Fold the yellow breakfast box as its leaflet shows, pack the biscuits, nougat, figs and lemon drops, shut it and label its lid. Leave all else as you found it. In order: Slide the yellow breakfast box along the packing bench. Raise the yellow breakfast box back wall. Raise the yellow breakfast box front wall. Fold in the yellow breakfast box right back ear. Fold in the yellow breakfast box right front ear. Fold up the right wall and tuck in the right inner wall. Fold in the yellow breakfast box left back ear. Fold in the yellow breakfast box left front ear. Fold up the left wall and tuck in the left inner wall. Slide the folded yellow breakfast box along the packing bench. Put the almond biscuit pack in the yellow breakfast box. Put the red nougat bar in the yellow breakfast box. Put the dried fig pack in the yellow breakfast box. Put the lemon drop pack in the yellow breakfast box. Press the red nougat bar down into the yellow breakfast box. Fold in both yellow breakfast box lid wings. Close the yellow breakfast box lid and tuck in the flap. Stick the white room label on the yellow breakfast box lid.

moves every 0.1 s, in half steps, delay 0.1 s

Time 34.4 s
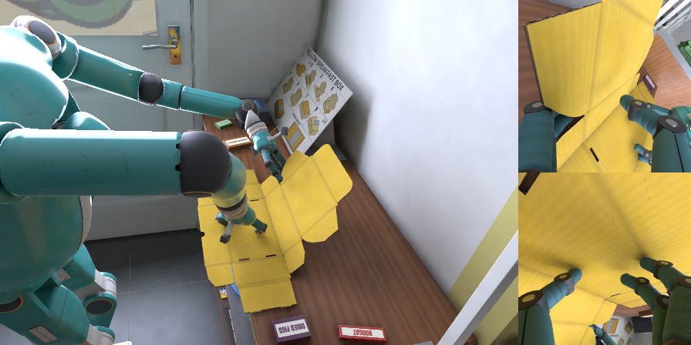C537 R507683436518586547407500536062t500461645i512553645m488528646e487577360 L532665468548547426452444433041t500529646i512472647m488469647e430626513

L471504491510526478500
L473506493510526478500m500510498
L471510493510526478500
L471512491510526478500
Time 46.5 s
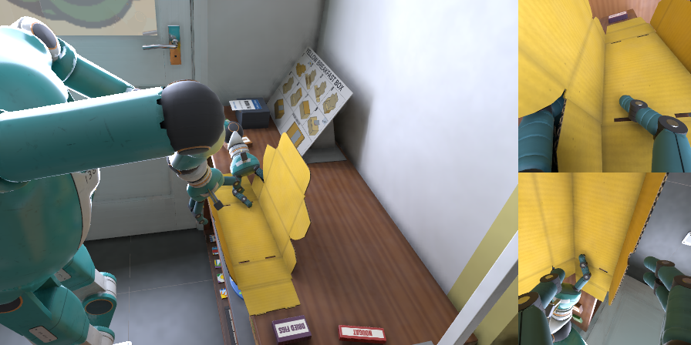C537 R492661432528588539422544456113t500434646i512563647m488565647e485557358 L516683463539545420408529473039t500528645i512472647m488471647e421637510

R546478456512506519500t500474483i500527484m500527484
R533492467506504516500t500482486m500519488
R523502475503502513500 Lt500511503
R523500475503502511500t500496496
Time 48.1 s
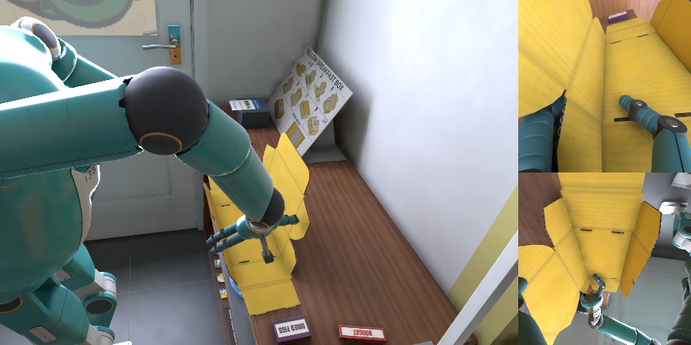C537 R513659403495585552406514469126t500400627i512599631m488600630e482550344 L516683463539545420408529473039t500528645i512472647m488472647e421638510

R543514443504502524500e508562461
R516508475e502528484
R504502499501500502500e501506496
R501502502
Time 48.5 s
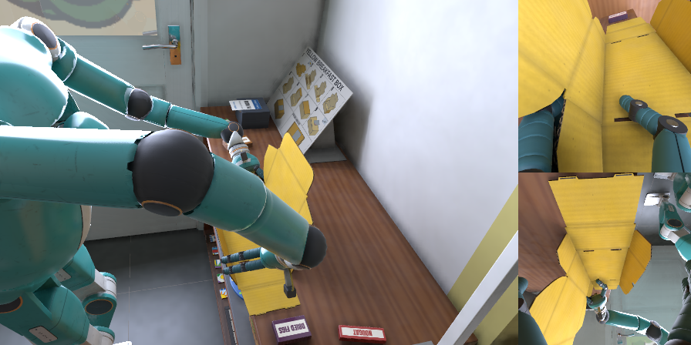C537 R521662391483581556404500471126t500400627i512599631m488600630e484562336 L516683463538545420408529473039t500528645i512472647m488472647e421637510

hold
R504508499499500498500
R503542486491492496500e506526501
R500580473483486494500e510554502 Lm500501499
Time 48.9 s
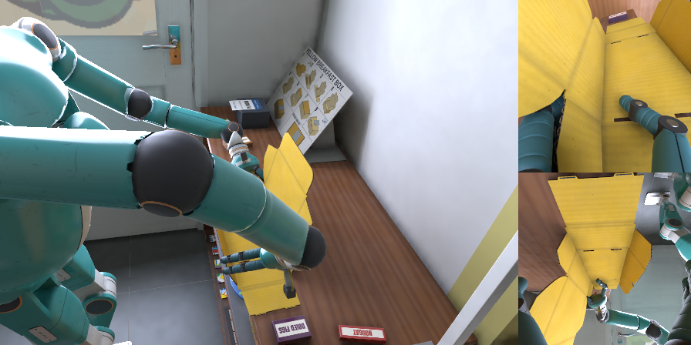C537 R521663391483581556404500471126t500400627i512599631m488600630e484562336 L516683463539545420408529473039t500528645i512472647m488472647e421638510

R503596470479484493500e509570504 Li500505498
R507594473481484493500e507572506
R502582482487490495500e503566503
R498560491e501548496
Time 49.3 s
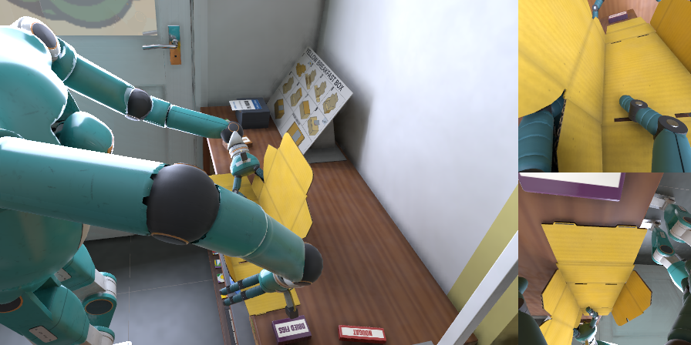C537 R521681385481589542409500460126t500400627i512599631m488600630e486576337 L516683463539545420408529473038t500528645i512472646m488473646e421637510

R493530496e498520491
R483512496 Li500505499m500499501
R478502497500504500500
R474504498500508502500
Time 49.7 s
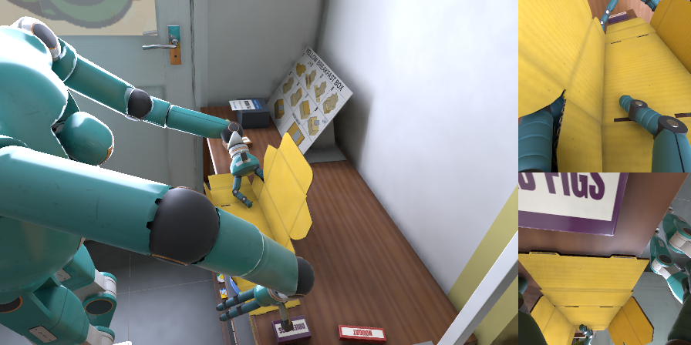C537 R519689383482590540409500459126t500400627i512599631m488600630e485582335 L516683463538545420408529473038t500528645i512472646m488473646e421637510

R476504498500510502500e495490478
R476504498500510500500e494492476
R484504500e495496486
R496502501500502502500t500502502
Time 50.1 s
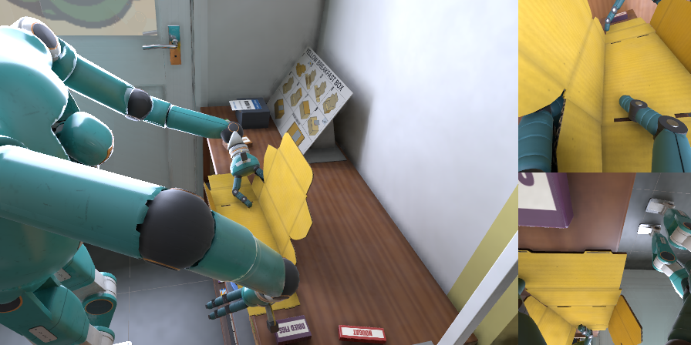C537 R513690383485590541406501465126t500398626i512599631m488600630e484579331 L516683463538545420408529473039t500528645i512472646m488472647e421637510

Rt500502502 Li500506500
Rt500502502
Rt500503503
hold
R503498503497500503500 Li500505499m500501499
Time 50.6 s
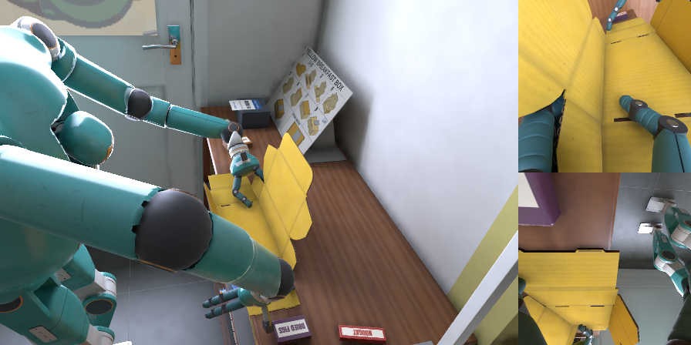C537 R512689383486590542406501466126t500399627i512599631m488600630e484579330 L516683463539545420408529473039t500528645i512472647m488472647e421637510

R514472512488506514500t500503502e508484525 L494532500
R525448523477512525500e513476547 L493528502
R537444532467516533500t500501500e515496572 L494522500t500511503
R544458532462520536500t500499499e514530586 L494518500
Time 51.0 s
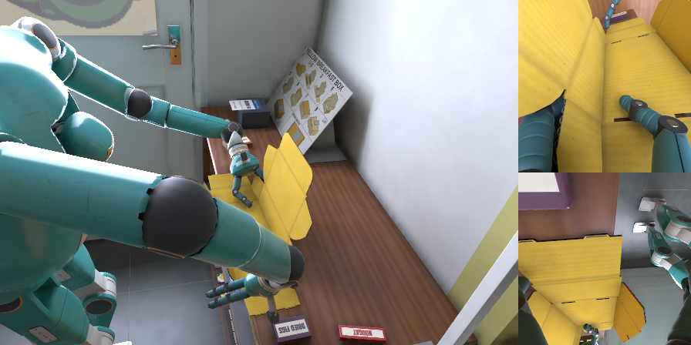C537 R515683385479591535405489471126t500402629i512599631m488600630e485576335 L516683463539545420408529472038t500528645i512472647m488473646e421638510

R530494522473516526500t500498499e508554568 L494514500
R510530509486508515500t500498499e501560544 L492512498i500505498
R492530498e499530514 Li500504498m500499501
R479514493e499498489 L494512499
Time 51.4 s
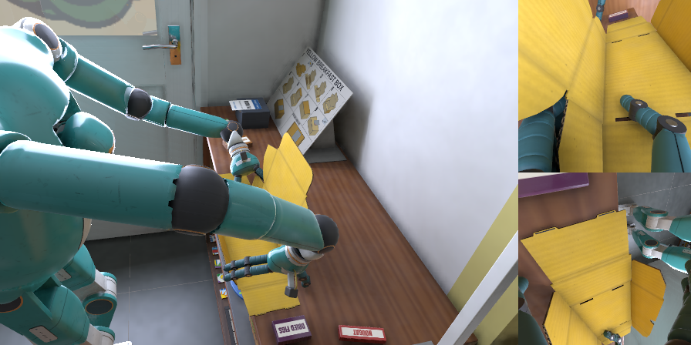C537 R521681389464591520407466486126t500400628i512599631m488600630e488585349 L516683463539546420409530473040t500530646i512473647m488473646e420638511

R471508491498504501500 Lt500507501
R468506494499508504500t500503502 Lt500506500i500502499
R466506496499508504500 Lt500505500
R466506496500510502500 Lt500504500
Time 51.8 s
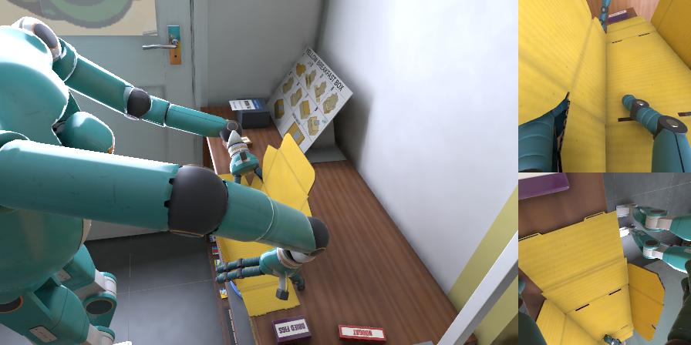C537 R516681389465592520406467489126t500398626i512599631m488600630e487581346 L516682463539547421409530473042t500532647i512474646m488472647e420637511

R476506496t500504503 Li500502500
R490506498501502504500 Lt500502500i500501500m500501500
Lt500496499i500502500m500504499
Rt500504504 L497514503t500492498i500505499m500506498
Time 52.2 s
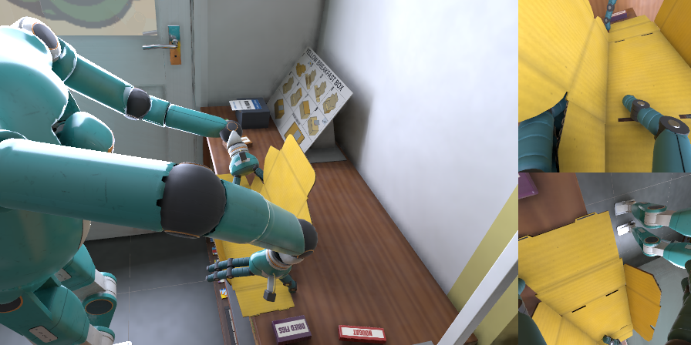C537 R512681388467592522406467493126t500398626i512599631m488600630e487578342 L515682463539547420409530473043t500532646i512473646m488472647e420638511

Rt500505504 Lt500492498
hold
R496506501t500505504 Lt500498500m500502500
Lt500501501i500503500m500500501
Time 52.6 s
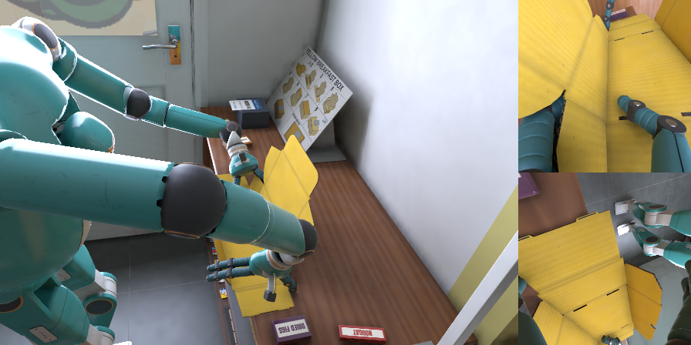C537 R512681388467592522406468493126t500399627i512599631m488600630e487578342 L515683463539547421409531473032t500525644i512474646m488477645e420638511

R498500500503496503500 L498508501t500502501i500502500m500499501
R509488498513490499500t500505504 L498510501t500503501
R519482499524484494500 L497514503i500501500
R520494495534480486500t500499499 L497518503m500499500
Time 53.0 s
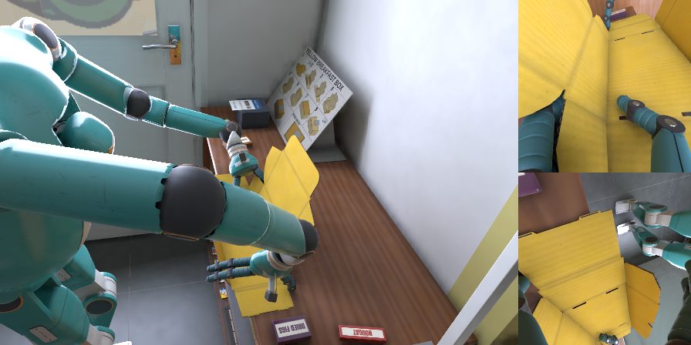C537 R513680388467591524406469489126t500403630i512599631m488600630e487578340 L515683463539547421409531473033t500525644i512474646m488476646e420638511

R516512494541476484500t500497498 L497520503t500503501
R514518493541474484500t500496497 L497522503t500504501
R515516498539476485500 L497524503
R509512515530482487500 L497526503
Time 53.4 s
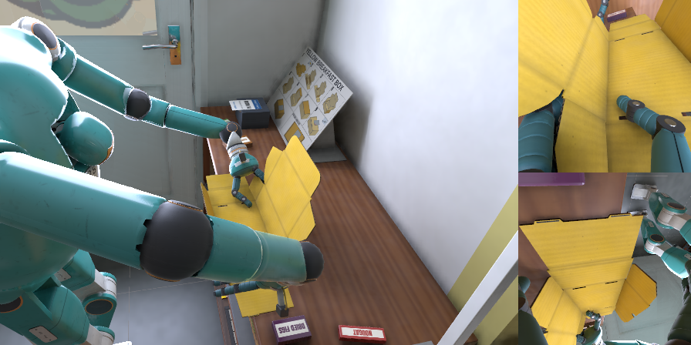C537 R516681387471585544407487466126t500401629i512599631m488600630e484585330 L515683463539546420409530473033t500524644i512473647m488475646e420638511

R499510531521488491500 L497528505
R491504543 L497530505
R483502537502502499500 L496532507
R468502513500506500500
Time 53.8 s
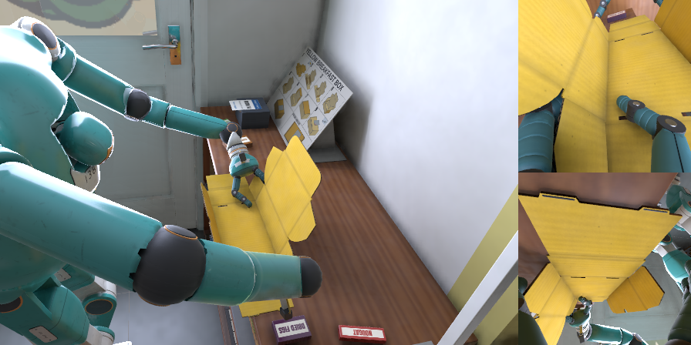C537 R516682393472579555410500455126t500400627i512599631m488600630e483592328 L515683463539546420409530473033t500524644i512473647m488475646e420638510

R455504497500510500500
R451504504500516502500t500502502
R452504517500518502500
R458502527500516500500 Lm500499500
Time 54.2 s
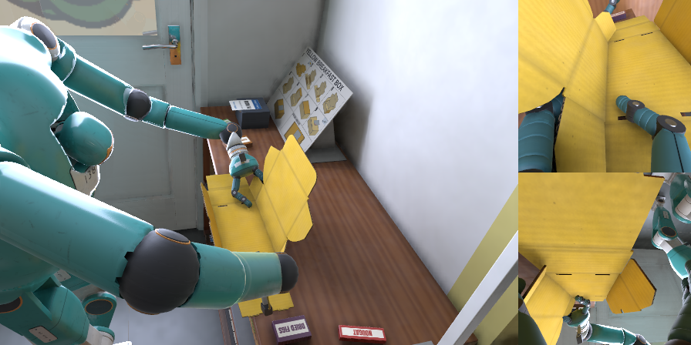C537 R507683395478579557407500463126t500399626i512599631m488600630e481588322 L515684463538545420408530473032t500523643i512474647m488475646e421638510

R463502532500512500500t500502501
R472502536500506502500
R479500542500502502500
R485500542500502500500
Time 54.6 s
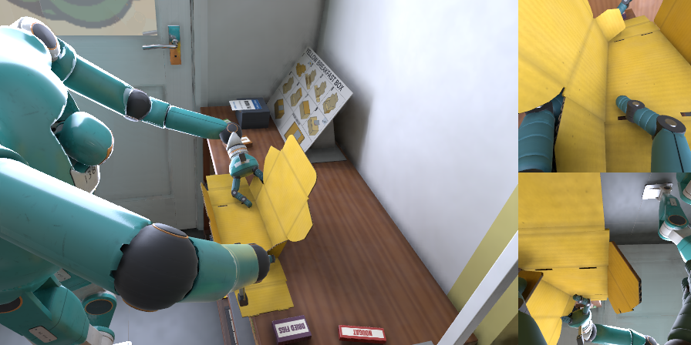C537 R499683402483579559404500472126t500400627i512599631m488600630e481584322 L515684463538545420408530473032t500523643i512474647m488474646e421638510

R492500533500502500500t500502502
R498500518
R508500492
R526502453t500501501e489500468
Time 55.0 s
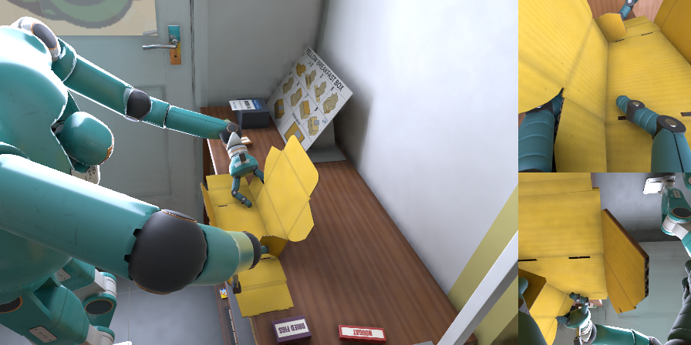C537 R497683408484579559403500474126t500401628i512599631m488600630e483584326 L515684463538545420408530473033t500523643i512473647m488474646e421638510

R548502432500504500500e483504459
R573502448500514502500t500499499
R591498473500522500500
R592500488500528500500
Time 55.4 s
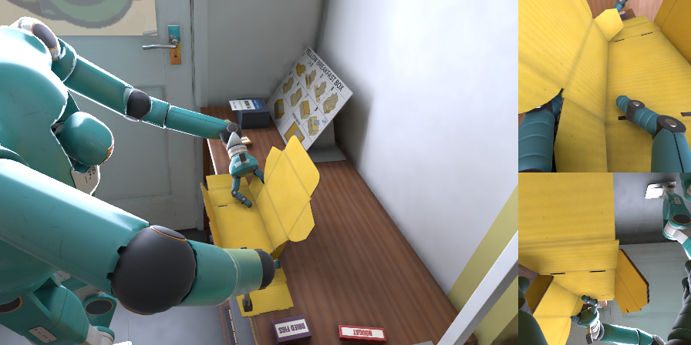C537 R506682397487579560402500479126t500401629i512599631m488600630e480585320 L515684463538545420408530473033t500524643i512473647m488474646e421638510

R584500492500532500500t500499499
R571502495500538500500
R557502502500542500500
R543502511500546500500m500499501
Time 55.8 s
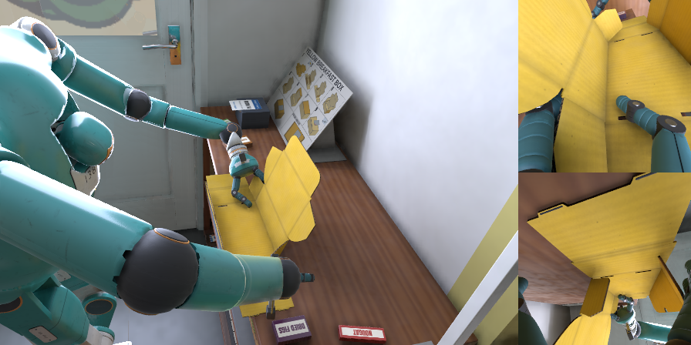C537 R524682395501579562400499503126t500400627i512599631m488601629e481587322 L515684463538545420408530473033t500524643i512473647m488474646e421638510

R526502521500542500500m500498501
R506500532499528498500
R493502535498516500500
R493504521
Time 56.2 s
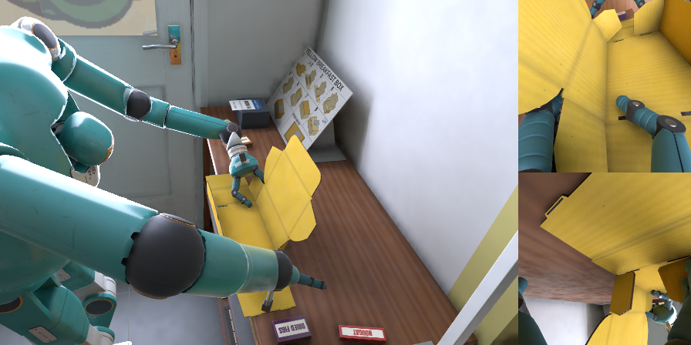C537 R530682398519579559405500531126t500400627i512599631m488599631e483583326 L515684463539545420408530473033t500523643i512473647m488474646e421638510

R503504495500500500500
R516502461500496500500
R521496441500492500500m500502499
R518478445500490500500
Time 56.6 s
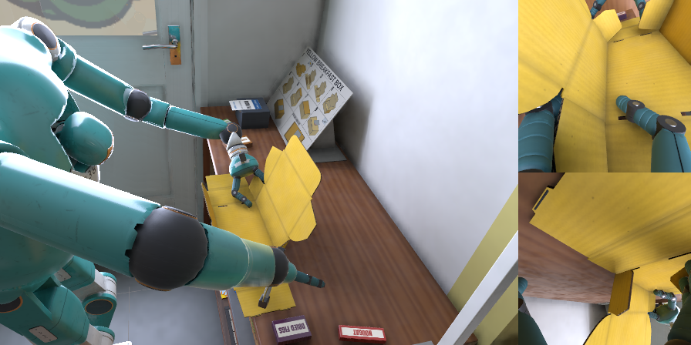C537 R531682397520579558405500532126t500400627i512599631m488598631e482583325 L515684463539545420408530473033t500523643i512473647m488474646e421638510

R513456456500488500500
R508438467500488500500
R506442477500490502500
R505468489
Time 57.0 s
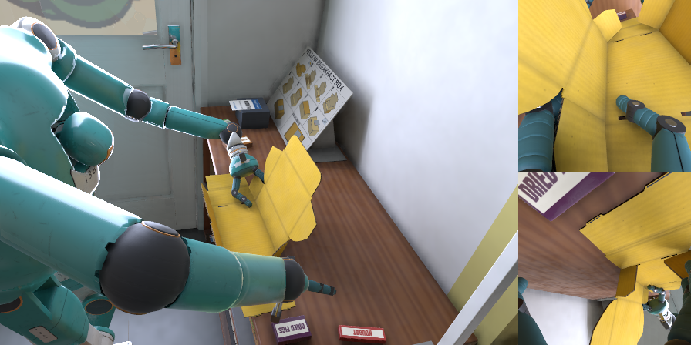C537 R533673387515578560403500524126t500400627i512599631m488600630e479579317 L515684463539545420408530473033t500523643i512473647m488474646e421638510

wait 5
R503502503
hold
hold
hold
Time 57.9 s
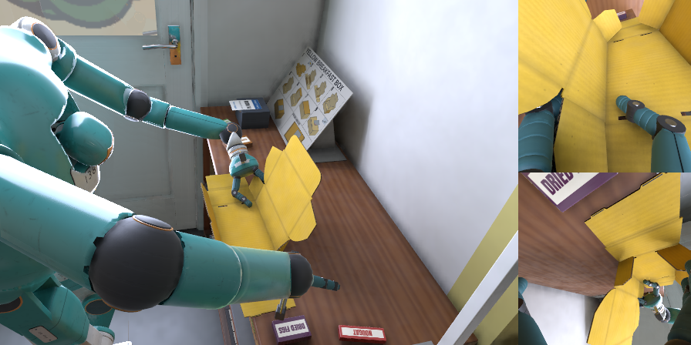C537 R533668385513579560402500522126t500400627i512599631m488600630e478576316 L515684463539545420408530473033t500523643i512473647m488474646e421638510

R469498500490502489500t500506506i500492505m500493504
R434492502483504479500t500512510i500487509m500488508
R429488503483504479500t500512510m500488508
R446494501487504484500t500513509i500490506m500489507
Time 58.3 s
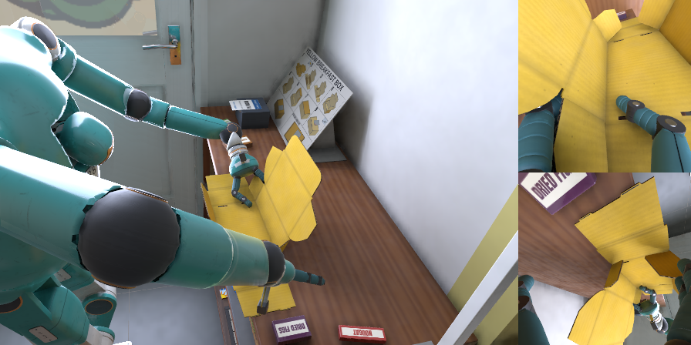C537 R524667385523581553403511523126t500407634i512591636m488592635e477567316 L515684463539545420408530473033t500523643i512473647m488474646e421638510

R459496500491502487500t500512508i500488507m500489507
R463496499490502489500t500511507i500486507m500486508e500462527
R459496498488502489500t500510506i500488506m500487507e497476512
R439498495482504481500t500509503i500490503m500488504e498484508
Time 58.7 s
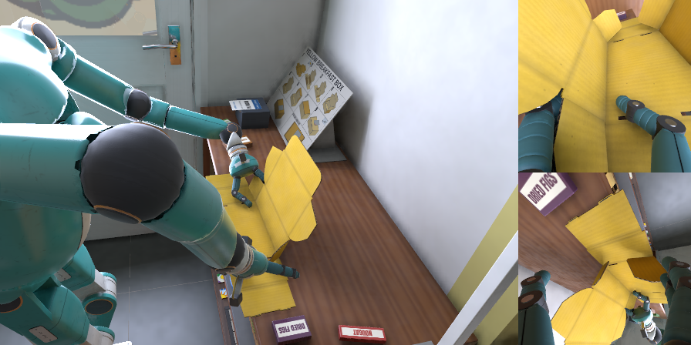C537 R514665385532582547406523524126t500421643i512577644m488579644e478554324 L515684463539545420408530473033t500523643i512473647m488474646e421638510

R417500496476504471500t500508502i500490502m500489502e503498511
R422520491470502464500t500506500i500487500m500488500e521540522
R442550485465500458500t500504500i500488500m500489500e537598532
R457570483464498456500t500506500i500489500m500489500e539644532
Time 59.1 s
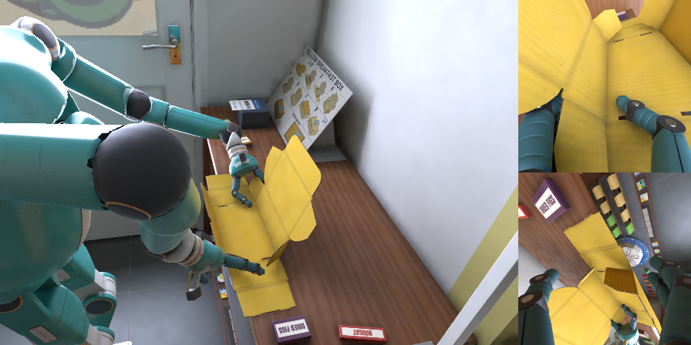C537 R498668383552580530415549519115t500431646i512563647m488563647e479555327 L515684463539545420409530473033t500523643i512473647m488474646e421638510

R465574483464496454500t500510500i500488500m500489500e524666527
R469582482467496457500t500510500i500488500m500489500e501678519
R475586485470496462500t500509500i500488500m500489500e479674509
R485592492480498474500t500508500i500488500m500489500e463650491
